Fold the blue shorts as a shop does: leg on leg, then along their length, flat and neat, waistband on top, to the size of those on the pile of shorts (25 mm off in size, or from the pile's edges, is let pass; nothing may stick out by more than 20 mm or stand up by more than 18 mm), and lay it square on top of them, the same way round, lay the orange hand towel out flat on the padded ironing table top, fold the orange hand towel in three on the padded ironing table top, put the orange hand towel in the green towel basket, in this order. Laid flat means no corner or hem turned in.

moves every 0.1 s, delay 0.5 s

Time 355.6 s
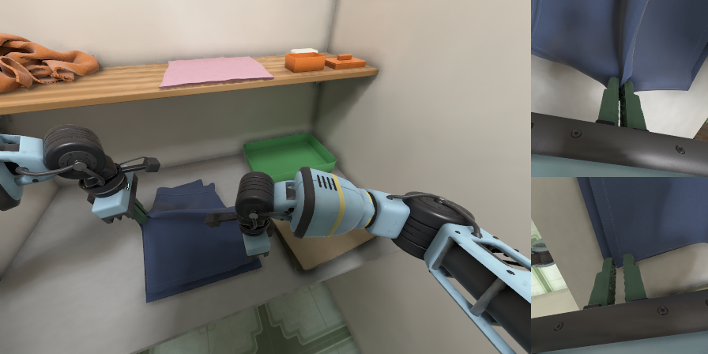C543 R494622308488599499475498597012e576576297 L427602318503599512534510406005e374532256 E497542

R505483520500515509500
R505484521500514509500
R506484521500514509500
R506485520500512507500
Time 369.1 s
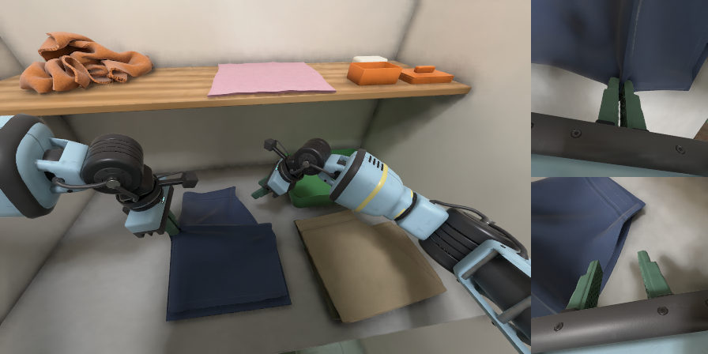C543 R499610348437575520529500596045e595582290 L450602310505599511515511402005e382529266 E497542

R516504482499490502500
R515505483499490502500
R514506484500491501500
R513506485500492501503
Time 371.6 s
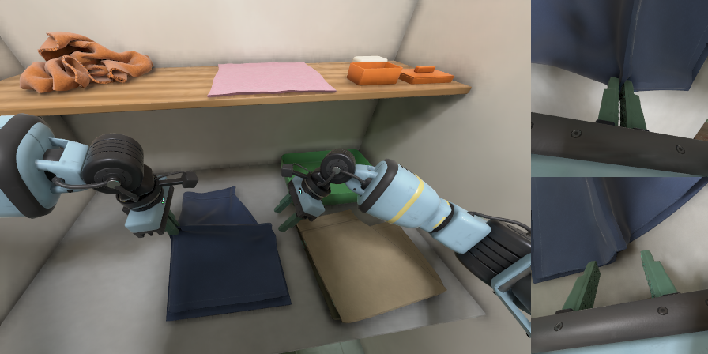C543 R512614326446584491485500599052e602581288 L450602310505599511515511402005e382529266 E497542

R492511499501500496500
R493513499501500497500
R494516499501500497500
R495517499500500497497
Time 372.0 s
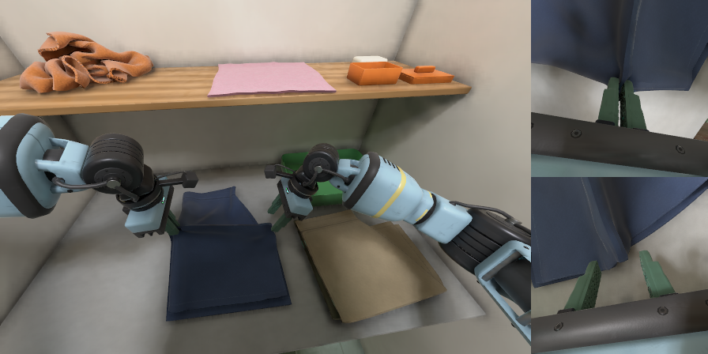C543 R508615326456589493485500599049e596579291 L450602310505599511515511402005e382529266 E497542

R495516499500500498500
R496515499501500498500
R497514499501500498500
R497512499500500498500
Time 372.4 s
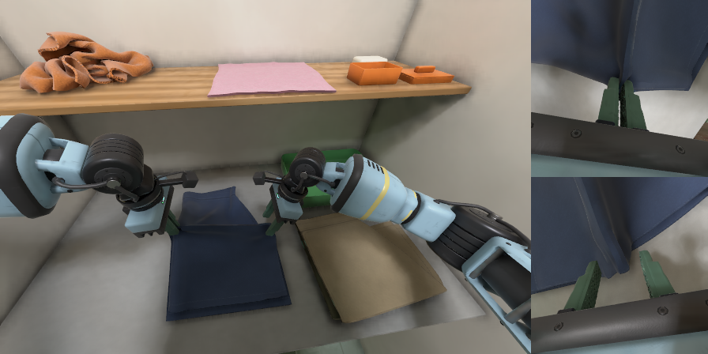C543 R504621325461592494484500599049e592580292 L450602310505599511515511402005e382529266 E497542

R498508500
hold
hold
R500499500500500500491
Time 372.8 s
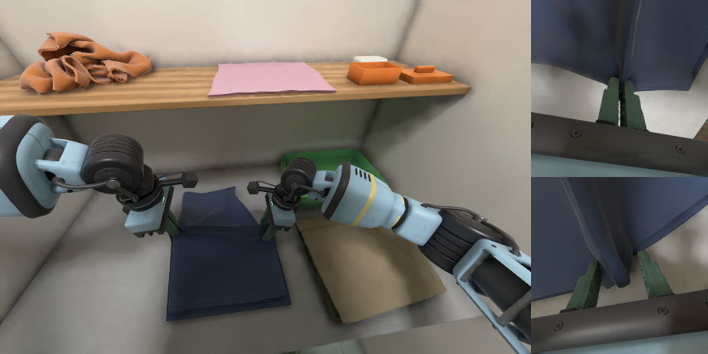C543 R502628325465593495484500599046e589582292 L450602310505599511515511402005e382529266 E497542

hold
R500500500
hold
R501500500500500500490
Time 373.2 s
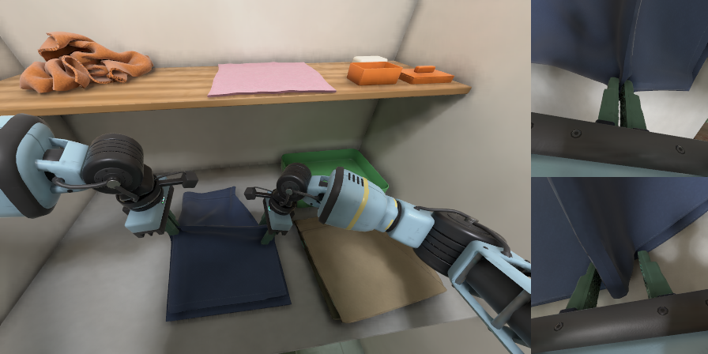C543 R502630325466594494484500599046e588583292 L450602310505599511515511402005e382529266 E497542

hold
R500500500
hold
R500500500500500500490
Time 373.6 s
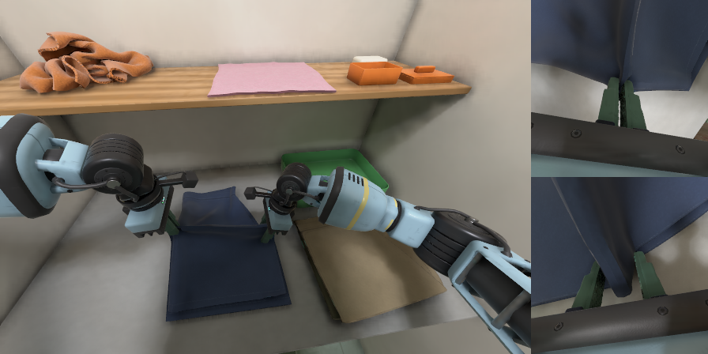C543 R502630325466594494484500599037e588583292 L450602310505599511515511402005e382529266 E497542

R500500500500500500490
hold
hold
R500500500500500500492
hold
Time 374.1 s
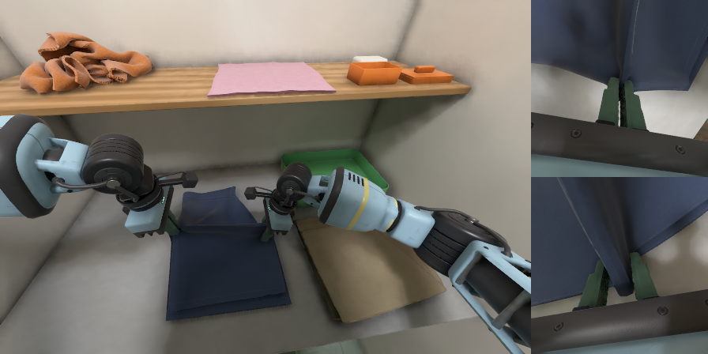C543 R502630325466594494484500599020e588583292 L450602310505599511515511402005e382529266 E497542

R500500500500500500494
R500500500501500500494
R500500500501500500495
R500501500500500500495
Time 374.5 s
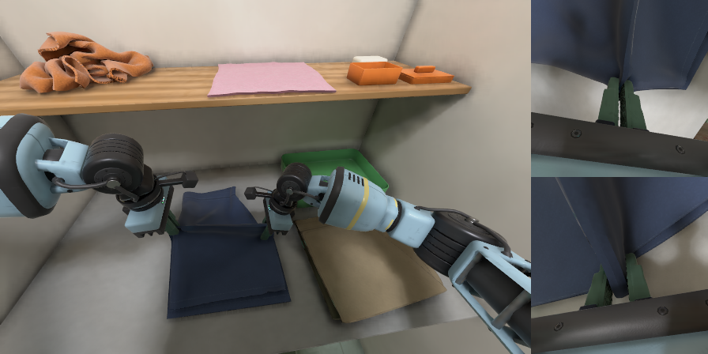C543 R502630325466594494484500599012e588583292 L450602310505599511515511402005e382529266 E497542

R500501500500500500495
hold
hold
hold
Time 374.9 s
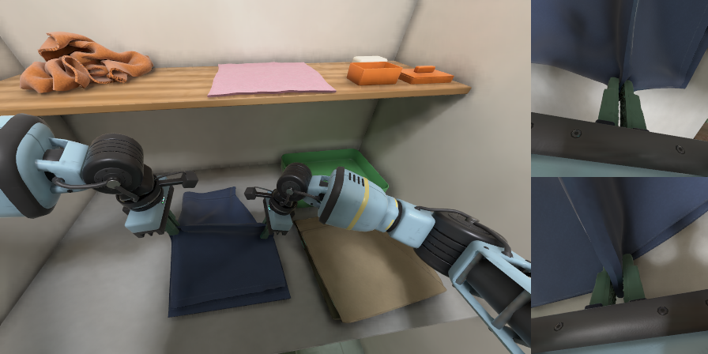C543 R502630324466594495484500599010e588583292 L450602310505599511515511402005e382529266 E497542

R501497500501500499500
R501493499501500498500
R501491499501500497500 L500499500
R501491498501500497500
R502490498502500497500 L500499500499500500500
R503489498502500496500 L500499500
R502488498501500496500 L500498500499500500500
R502488498501500496500
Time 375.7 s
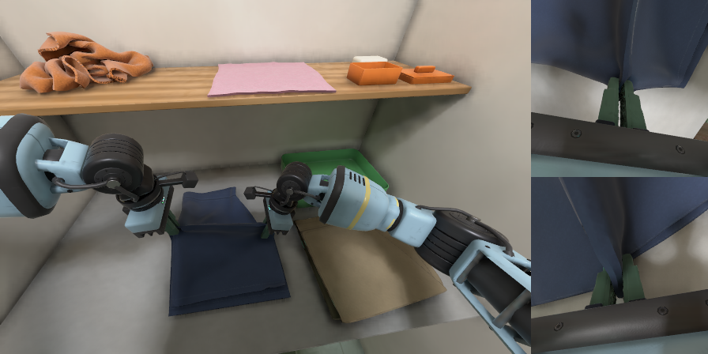C543 R502628324468595495484499599009e588581293 L450602310505599511515511402005e382529266 E497542

R502487498502500496500 L500498500499500500500
R503487498502500496500 L500498500
R503486498502500496500 L500497500
R503485499502500496500 L500497500
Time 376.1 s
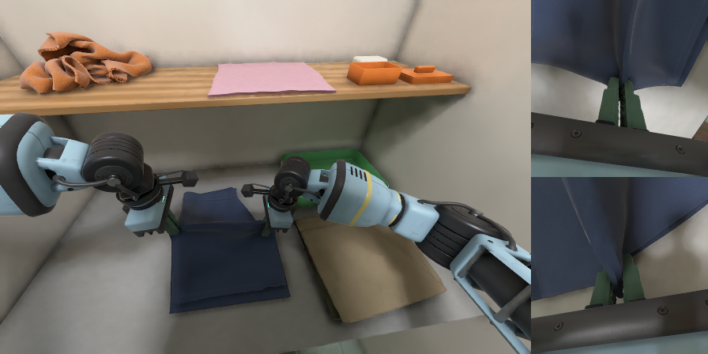C543 R503624323473596498484498599009e588578294 L450602310505599510516509402005e383529266 E497542

R503485499502500495500 L500496500
R503484499503500495500 L500496501
R503483499503500496500 L500496501501500500500
R503482501504500497500 L500496501502500500500
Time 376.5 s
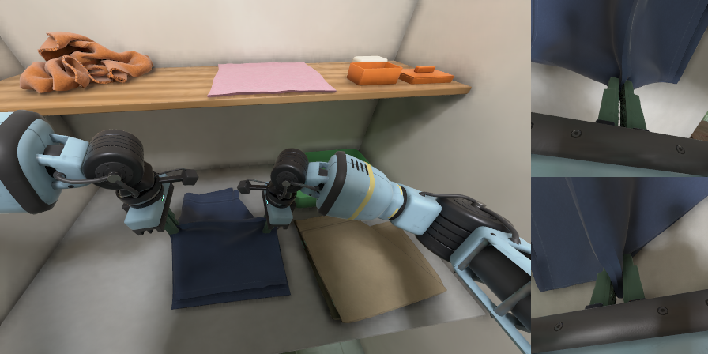C543 R504618322479598500485496599009e587574296 L450601310505599509516508402005e383528266 E497542

R503482501505501497500 L500495501503500500500
R503482502506501497500 L500493501504500500500
R503481502506500498500 L501491501505500501500
R503480502507500499500 L502488502506500501500
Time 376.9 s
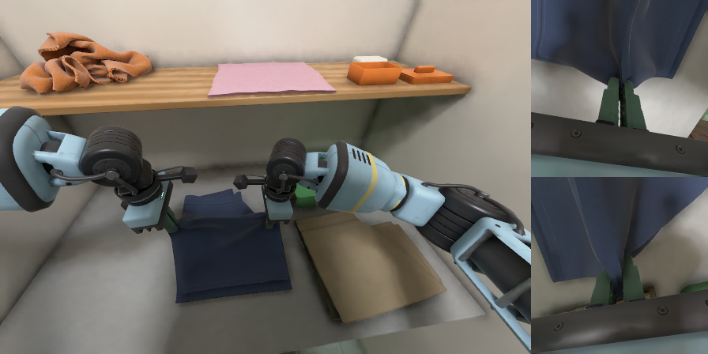C543 R506611322486599505484493599009e586569298 L450599311505599509516508402005e383528266 E497542

R503480502508500499500 L502486503507501501500
R503479502509500499500 L502484503508500501500
R503479502509500500500 L503481503509500501500
R503479503509501500500 L503480503510500501500
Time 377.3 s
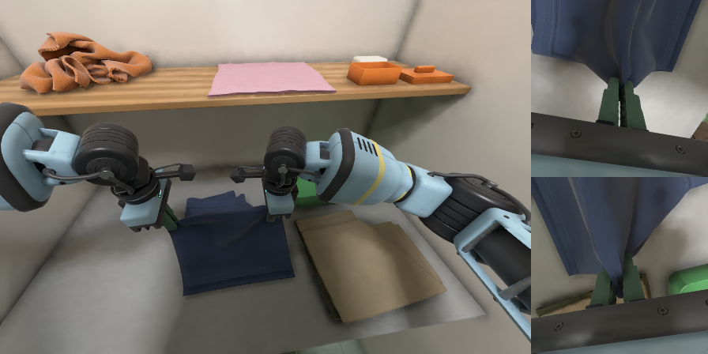C543 R507603323490599512485486598009e585564299 L450597311505599514516513402005e382527264 E497542

R503479503509501500500 L504480503510500501500e500488494
R503479503510500501500 L504480504510500501500
R503480503510500501500 L504480504510501501500
R504480503510500501500 L504480503510501501500
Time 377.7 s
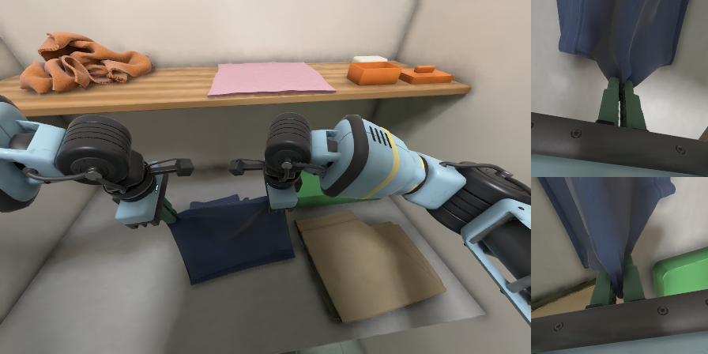C543 R508594324491596525484474595009e587559299 L451590312503597525515525404005e381524262 E497542

R504481503509500501500 L504482503510500501500
R504481503509501501500 L504483503510500501500
R504482503509501501500 L504483503509500501500
R505482503509500500500 L504484503508500501500
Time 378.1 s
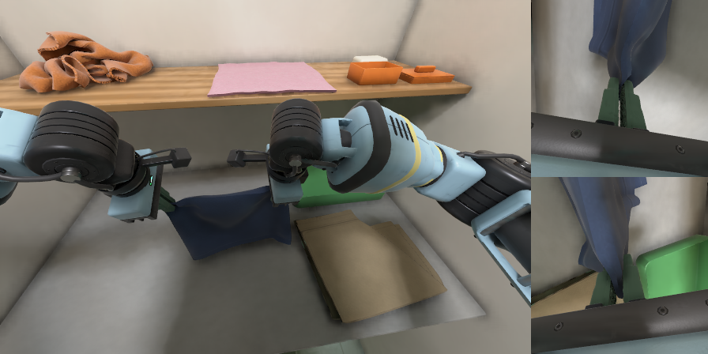C543 R509585325490592538486460591009e589554299 L452581314502592540514539409005e381519260 E497542

R505483503508500500500 L505485502508500501500
R505484503507501501500 L506484502508500501500
R505484503507501501500 L506485503507500501500e503500504
R506485503507500500500 L505486502507500501500
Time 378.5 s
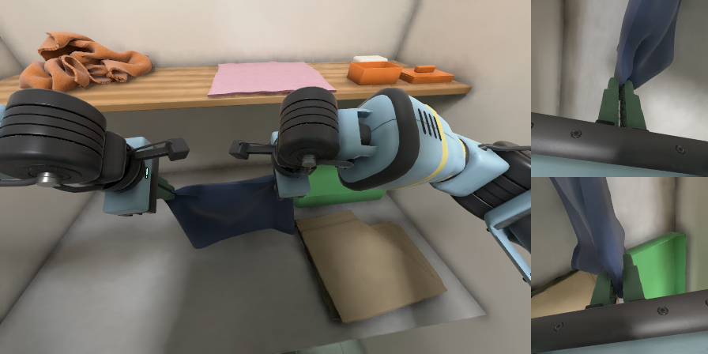C543 R511577326489585551487448584009e591550299 L454573315501585553513552416005e382516259 E497542

R506486503507500500500 L505487502507500501500
R505486503506501500500 L505487502506501501500
R505487502506501501500 L505487502506500501500
R505488502506500501500 L505488502506500501500
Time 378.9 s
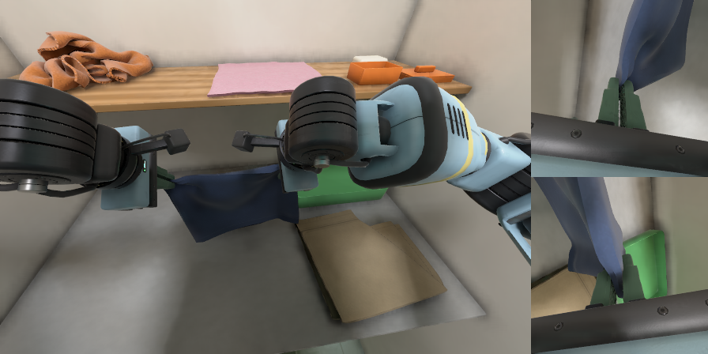C543 R513569328489579561488438578009e593547298 L456566316500578562512562423005e383515260 E497542

R505489503505500500500 L505489502505501501500
R505489503505500500500 L505489502505500500500e503500503
R504490502505500500500 L504490502505500500500e503504505
R504491502505500501500 L504492501504500501500e502503505
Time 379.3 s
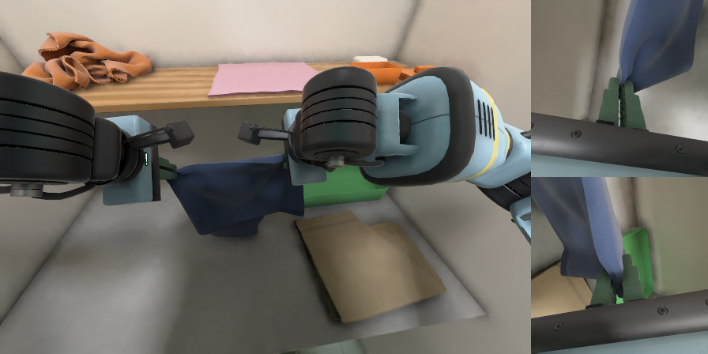C543 R515563329489572568489431572009e595545297 L459561317499572569511569429005e385513260 E497542

R502494501 L502494500503500501500
R501498500
hold
R500500500 L500500500
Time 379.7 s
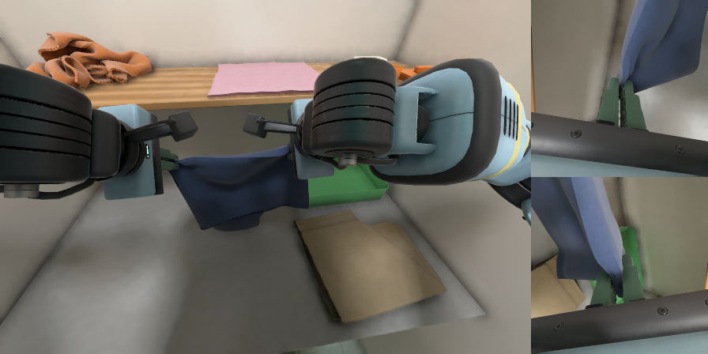C543 R518559330488567574489426566009e598543296 L461556318499566575511575434005e386513262 E497542

hold
hold
hold
hold
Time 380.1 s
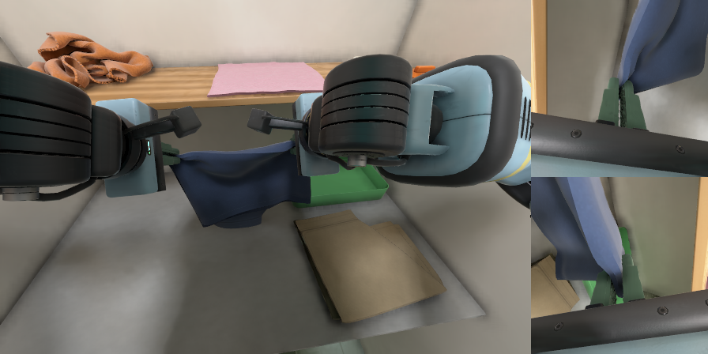C543 R518557330488564576490423563009e598543296 L462554318498564577510577437004e387513262 E497542

hold
hold
hold
hold
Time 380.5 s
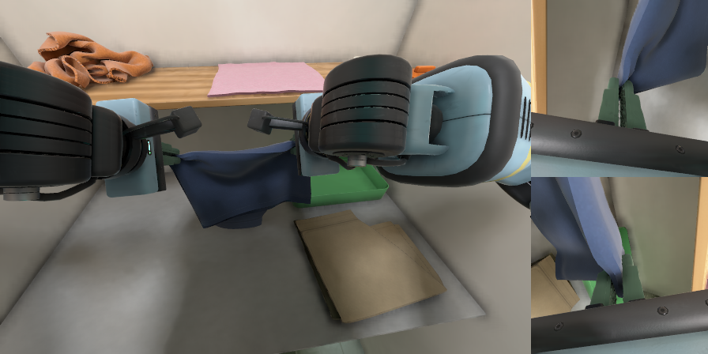C543 R518557331488564576490423563009e598543296 L462554318498564577510577437004e387513262 E497542

hold
hold
hold
hold
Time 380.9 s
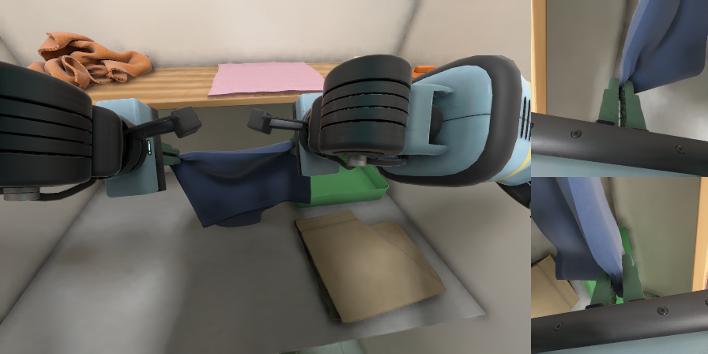C543 R518557331488564576490423563009e599543296 L462554318498564577510577436004e387513262 E497542

hold
hold
hold
hold
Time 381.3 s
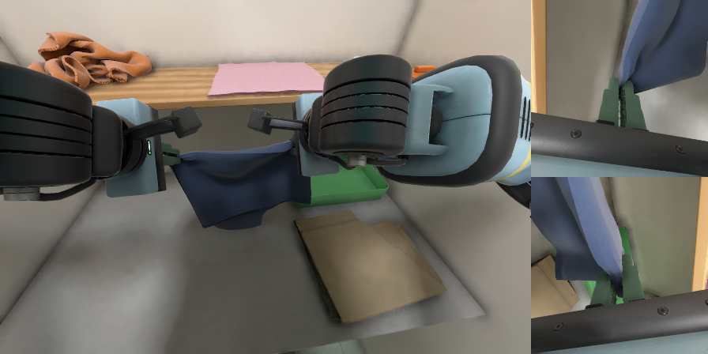C543 R518557331488564576490423563009e599543296 L462554318498564577510577436004e387513262 E497542

hold
hold
hold
hold
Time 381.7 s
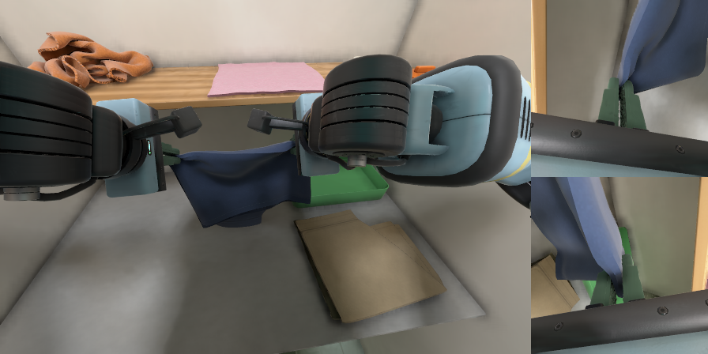C543 R518557331488564576490423563009e599543296 L462554318498564577510577436004e387513262 E497542

hold
hold
hold
hold
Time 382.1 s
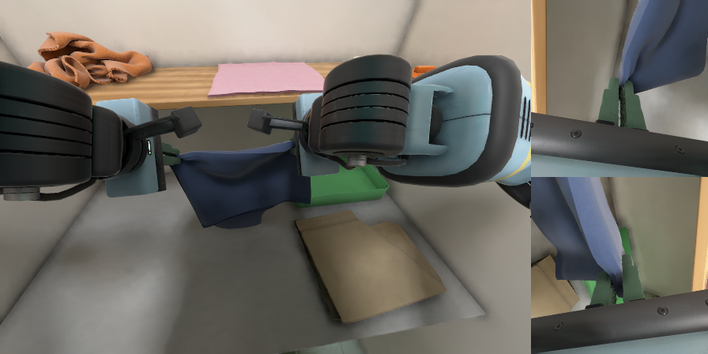C543 R518557331488564576490423563009e599543296 L462554318498564577510577436004e387513262 E497542

hold
hold
L499500500
R498500501 L498500500 B499500498
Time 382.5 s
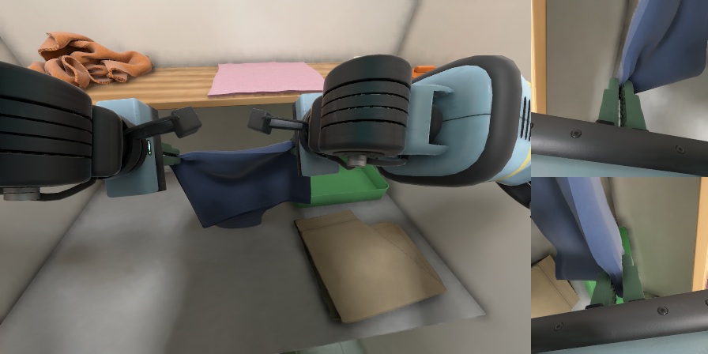C543 R518557331488564576490423563009e599543296 L462554318498564577510577436004e387513262 E497542

R495500502 L496500500500499500500 B498500496
R494499503500499500500 L494499500 B497500494
R492499504500498500500 L492499501501498500500 B497499492
R490499505500498500500 L491499501501498500500 B496499490
R488500506500497500500 L490500502500498500500 B495499488
R486500506501497500500 L487500501500497500500 B494499486
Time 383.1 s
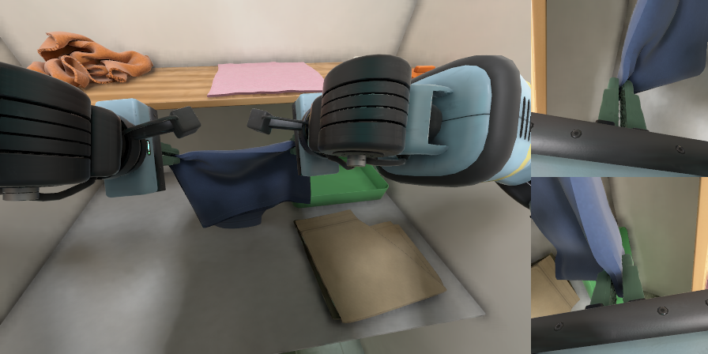C543 R518557331488564576490423563009e598543296 L461554318498564577510577436004e386513262 E497542

R484500506501497500500 L485499500500496500500 B493499485
R482499507500497500500 L484499501500496500500 B492499483
R481499508500496500500 L483500501500496500500 B492499482
R480499509501496500500 L482500501501496501500 B492499480
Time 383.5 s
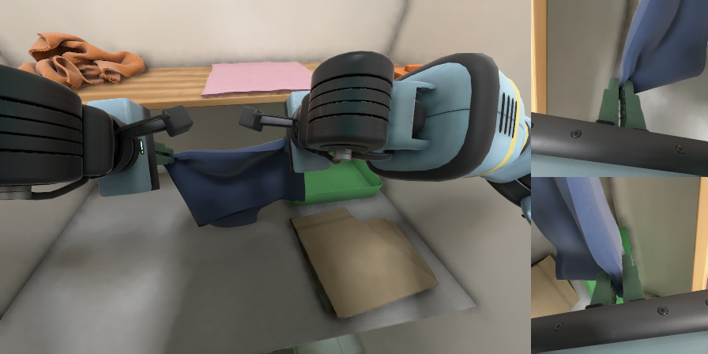C543 R514557333486565575488424564009e595542296 L458554319496564577511577437004e384515260 E497542

R479500509501496500500 L481500501501496501500 B491499479
R477500508500496500500 L480500501500496500500 B490499478
R476499507500495501500 L479499500500496500500e489504487 B490499478
R476499507501495501500 L479499499500496500500e491503487 B490499478
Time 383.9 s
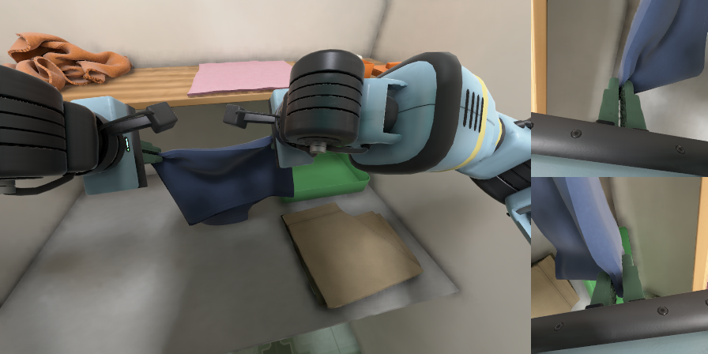C543 R506557336483565574485424563009e590542298 L451554319492564576515576437004e380517257 E497542

R476500508500495500500 L479499499501495500500e490505487 B490499477
R475500508500495500500 L478500499501495500500e491507488 B490498476
R474499507501495500500 L478499499500495500500 B490498476
R475499506501496500500 L479500498500495500500 B490499477
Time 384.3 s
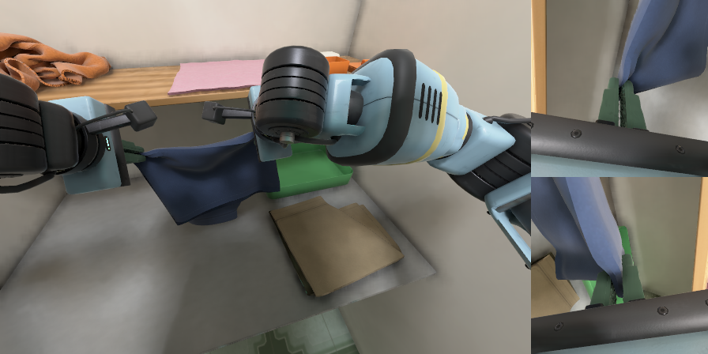C543 R497557340478565573481424562009e583542299 L442554320488564576519577438004e376519253 E497542

R476499506500496500500 L479500497500496501500 B490499477
R476499506500495501500 L479500497500496501500 B490499478
R477499505501496501500 L481499498500495500500 B490499479
R478499504501496500500 L482499498500496500500 B491499479
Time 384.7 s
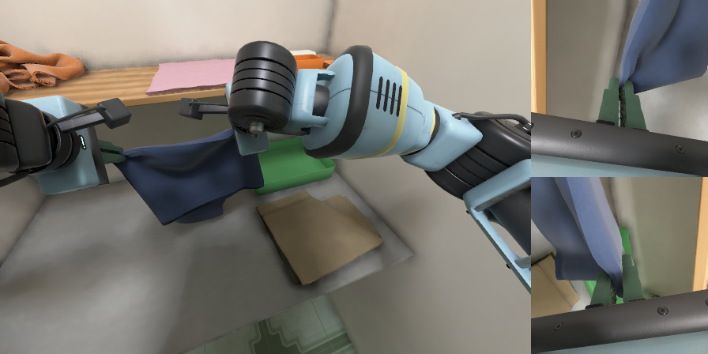C543 R486557343472565571476424560009e575542300 L433554319482564575523577440004e372522247 E497542

R479499503500496500500 L483499497501496500500 B492499480
R480500503500496500500 L484500497501496500500 B492499482
R482500503500497500500 L485500497500497500500 B493499484
R484499502500497501500 L486500497500497500500 B493499485
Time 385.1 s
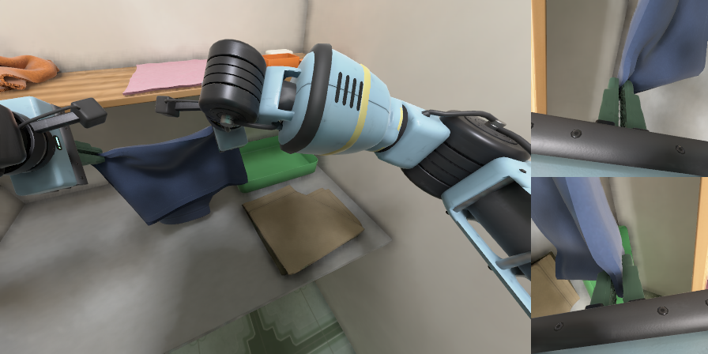C543 R475557346467565569472424558009e566542301 L424554318477564573527577442004e368526242 E497542

R485499501501497501500 L488500498 B494499487
R487500501501498500500 L490500498500498501500 B495499488
R490500501500498500500 L492499498500498501500 B496499490
R492500501 L494500498500498500500 B497499492
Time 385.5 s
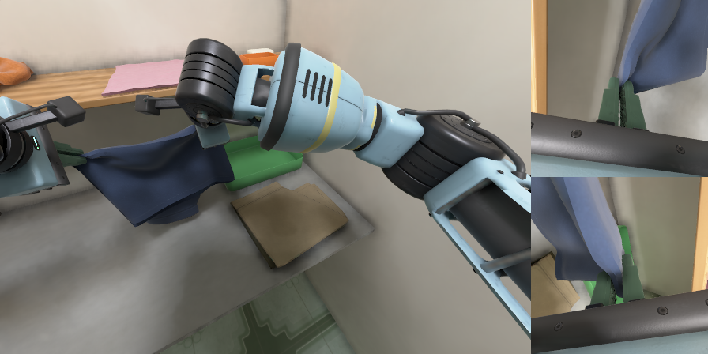C543 R465557348464565567469424557009e559541300 L416554317473564572531577444004e366529237 E497542

R494499501500499500500 L495500498 B498500495
R496499500 L497500499 B498500497
hold
L500499500
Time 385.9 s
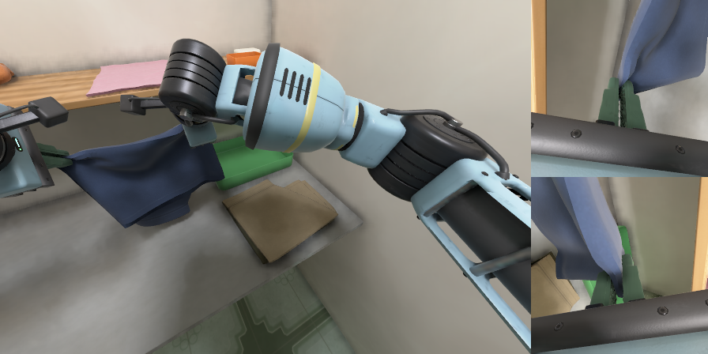C543 R459557348461564566467423555009e554541300 L411554316470564571532577445004e364531235 E497542

hold
hold
hold
hold
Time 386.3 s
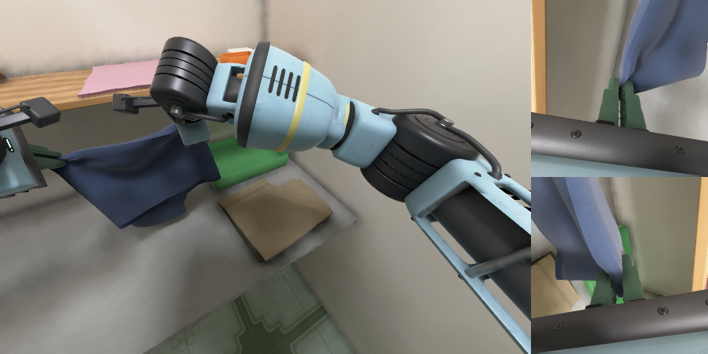C543 R457557348460565565466424555009e552541300 L409554315470564570533576445004e364531233 E497542

hold
hold
hold
hold
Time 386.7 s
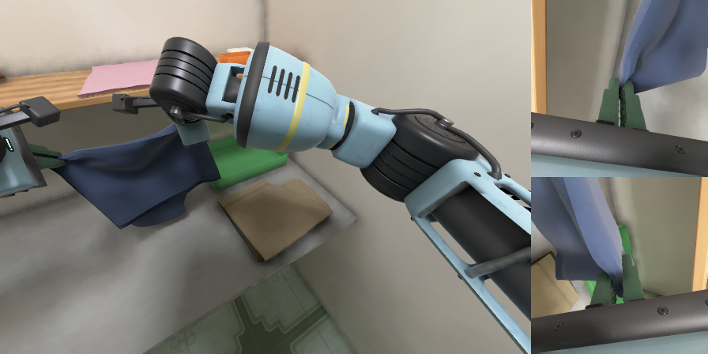C543 R457557348460565565466424555009e552541300 L409554315469564570533576445004e363531233 E497542

hold
hold
R506499504 L506499503
R511499508 L511499507
R515499510500499500500 L515499509500499500500
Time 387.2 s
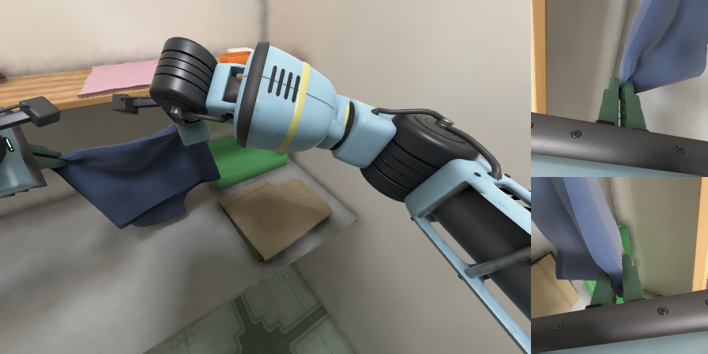C543 R457557349460565565466424555009e552541300 L409554315469564570533576445004e363531233 E497542

R516499511 L516499510
R517498512500499500500 L518498511
R518498513 L519498511
R519498515500499500500 L520499512500500499500
R521499516 L521499513501499499500
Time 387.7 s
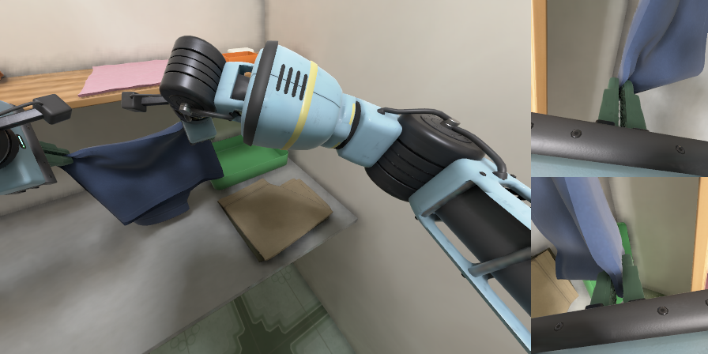C543 R461557351460565565466424555009e555541301 L413554318469564570534576445004e366529238 E497542

R521499516500499500500 L521498514e517488521
R522499517500499500500 L522499515e519487521
R523499518500499500500 L523499516500500499500
R523499518500499500500 L524499516500499499500
